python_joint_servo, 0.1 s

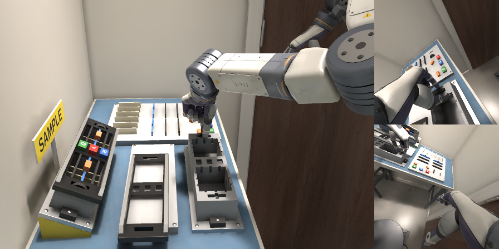R joints 15 12 -49 126 22 -94 21, 332 44 138, -20 2 -98, 71 69 -13, 96, tips 15 -12 123, 21 106 124, 4 106 125, -13 107 122, -28 104 102. L joints -50 44 31 113 79 -47 -45, 298 445 57, 2 -1 -100, -88 47 -3, 7, tips 15 -31 124, 16 -63 126, 7 -44 74, -10 -40 66, -21 -39 59. Torso joints 830. Base. Camera -352 943 470, 74 -51 -44, -56 -83 1
right.servo_j([0.267, 0.208, -0.862, 2.200, 0.387, -1.646, 0.361])
right.gripper.move(0.096)
right.move_thumb(0.015, -0.012, 0.123)
right.move_index(0.021, 0.106, 0.124)
right.move_middle(0.004, 0.106, 0.125)
right.move_ring(-0.013, 0.107, 0.122)
right.move_little(-0.028, 0.104, 0.102)
left.servo_j([-0.868, 0.767, 0.548, 1.970, 1.385, -0.829, -0.788])
left.gripper.move(0.007)
left.move_thumb(0.015, -0.031, 0.124)
left.move_index(0.016, -0.063, 0.126)
left.move_middle(0.007, -0.044, 0.074)
left.move_ring(-0.010, -0.040, 0.066)
left.move_little(-0.021, -0.039, 0.059)
torso.move(0.830)
base.move(0.000, 0.000, 0.000)

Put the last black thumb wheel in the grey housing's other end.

left.servo_j([-0.873, 0.769, 0.559, 1.981, 1.385, -0.835, -0.778])
left.move_index(0.016, -0.062, 0.126)
